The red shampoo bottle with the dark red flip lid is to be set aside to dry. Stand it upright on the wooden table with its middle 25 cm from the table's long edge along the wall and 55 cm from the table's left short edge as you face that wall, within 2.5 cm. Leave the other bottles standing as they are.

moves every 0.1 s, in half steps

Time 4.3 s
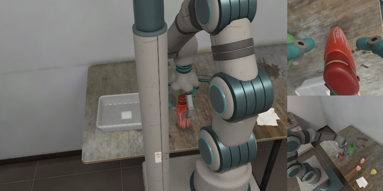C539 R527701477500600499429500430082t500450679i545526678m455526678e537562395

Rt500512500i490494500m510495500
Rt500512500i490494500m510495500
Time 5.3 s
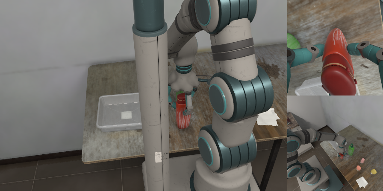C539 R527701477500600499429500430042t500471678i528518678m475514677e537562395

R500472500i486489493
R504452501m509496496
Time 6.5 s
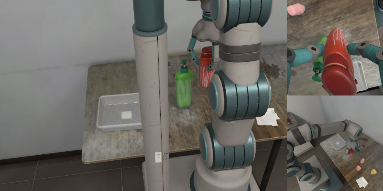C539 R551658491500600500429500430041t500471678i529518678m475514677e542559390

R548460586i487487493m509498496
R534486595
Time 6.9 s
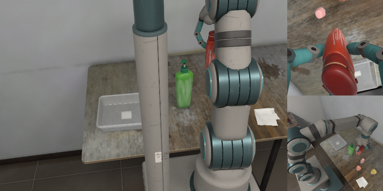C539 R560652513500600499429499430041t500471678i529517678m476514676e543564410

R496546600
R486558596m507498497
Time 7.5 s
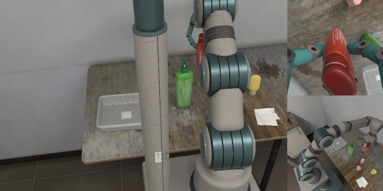C539 R555671544500600498429499430041t500471678i529517678m476514676e541583440

R472570576
R469568573
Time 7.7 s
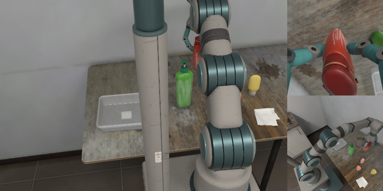C539 R553679552500600498429499430041t500471678i529517678m476514676e540592448

R470568566
R475566547
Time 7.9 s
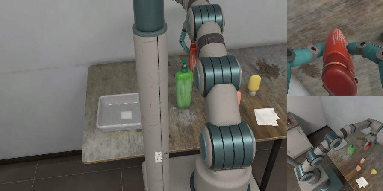C539 R549687559501600498429499430041t500471678i529517678m476514676e538601455

R485564527
R491550513
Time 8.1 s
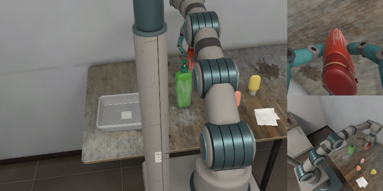C539 R548692562501600498429499430041t500471678i529517678m476514676e538607458

R496536505i486487492m507499498
R499516502
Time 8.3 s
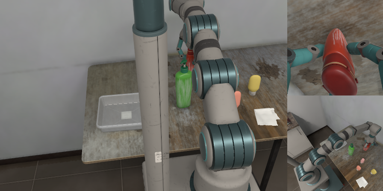C539 R547698563500600499429500430041t500471678i529517678m476514676e537609459

R500506500
hold
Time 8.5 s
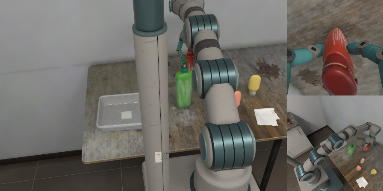C539 R547699563500600499429500430041t500471678i529517678m476514677e537609459

hold
hold
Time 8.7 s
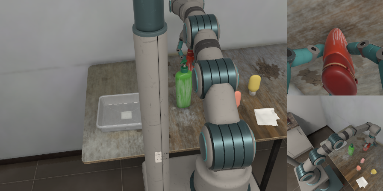C539 R547699563500600499429500430041t500471678i529517678m476514677e537609459

R501500498
R504504498
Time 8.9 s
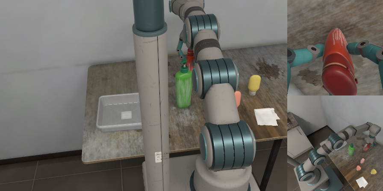C539 R547699563500600499429500430041t500471678i529517678m476514677e537609459

R504508498
R501510498t501511495m506499498
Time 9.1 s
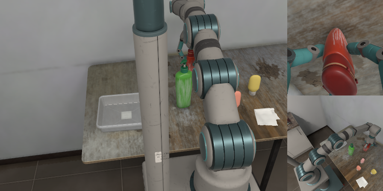C539 R548700563500600499429500430041t500471678i529517678m476514677e538609459

R501510498
R502510501
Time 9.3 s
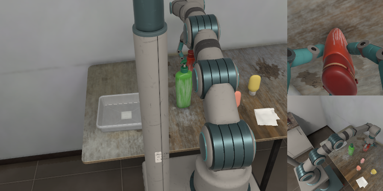C539 R548701563500600499429500430041t500472678i529517678m476514677e538609459

R500498500
hold
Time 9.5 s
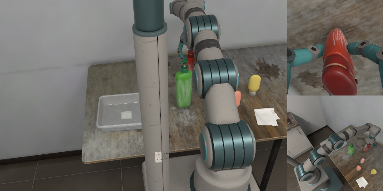C539 R548701563500600499429500430041t500472678i529517678m476514677e538609459

hold
hold
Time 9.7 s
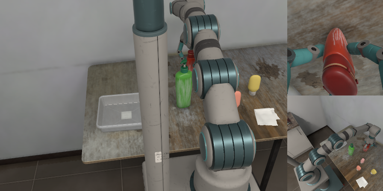C539 R548701563500600499429500430041t500472678i529517678m476514677e538609459

hold
hold
Rt501510495i486488492m505500498
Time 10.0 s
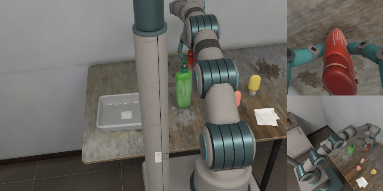C539 R548701563500600499429500430041t500472678i529517678m476514677e538609459

R502500501t500505498i493494497m502500499
Rt500499500i500500501m499500500
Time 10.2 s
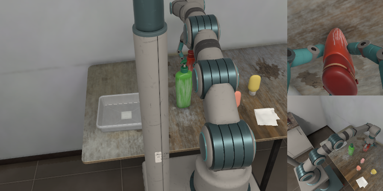C539 R548701563500600499429500430042t500471678i530518678m475515677e538609459

Rt500497500i502501500m498501500
Rt500496500i504501500m496502500
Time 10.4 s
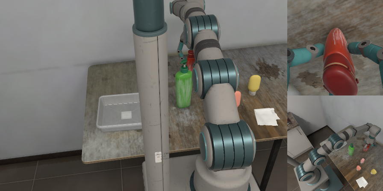C539 R548701563500600499429500430044t500470678i531518679m474514677e538609459

Rt500486500i510505499m489507501
Rt500474501i521512500m479513502
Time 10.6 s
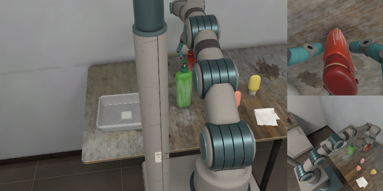C539 R548701563500600499429500430059t500461678i537521679m468518678e538609459

Rt500471500i523513500m475515501
Rt500481500i515509500m481511501
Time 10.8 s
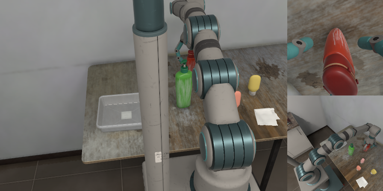C539 R548701563500600499429500430096t500441679i552530679m452528679e538609459

hold
hold
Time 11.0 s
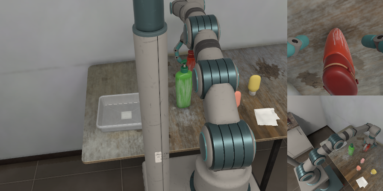C539 R548701563500600499429500430105t500437679i555532679m447531679e538609459

Rt500499500
hold
R500482500
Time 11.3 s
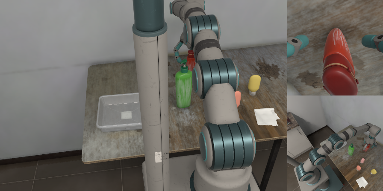C539 R548701563500600499429500430107t500437679i555532679m446532679e538609459

R500456500
R500426500
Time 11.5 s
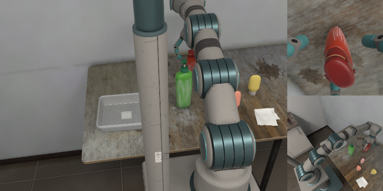C539 R548695563500600500429500430107t500437679i555532679m446532679e538608458

R502408501
R502400501
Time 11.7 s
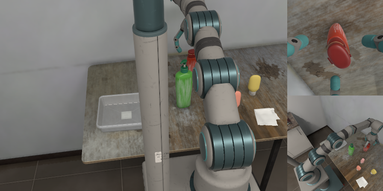C539 R548687563500600500429500430107t500437679i555532679m446532679e538605457

R500402500
R499410502
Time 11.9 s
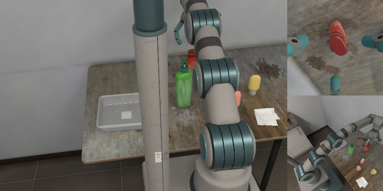C539 R548676563500600500429500430107t500437679i555532679m446532679e538604457

R497428500
R498458499
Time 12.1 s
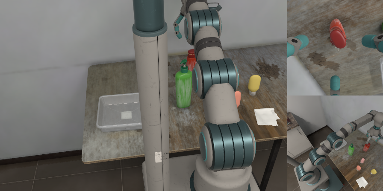C539 R548666564500600500429500430107t500437679i555532679m446532679e538604457

R501482498
R501500498
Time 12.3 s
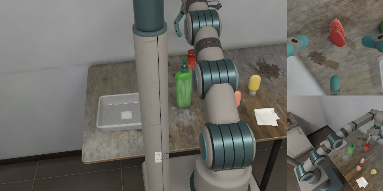C539 R548665563500600500429500430107t500437679i555532679m446532679e538604457

hold
hold
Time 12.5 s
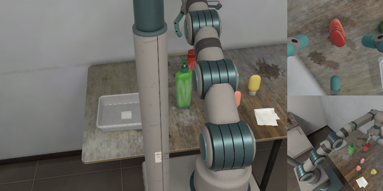C539 R548665563500600499429500430107t500437679i555532679m446532679e538604457

hold
hold
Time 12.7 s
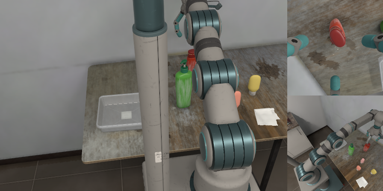C539 R548665563500600499429500430107t500437679i555532679m446532679e538605457

hold
hold
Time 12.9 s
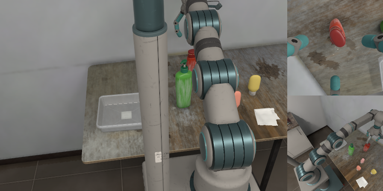C539 R548665563500600499429500430107t500437679i555532679m446532679e538605457

done
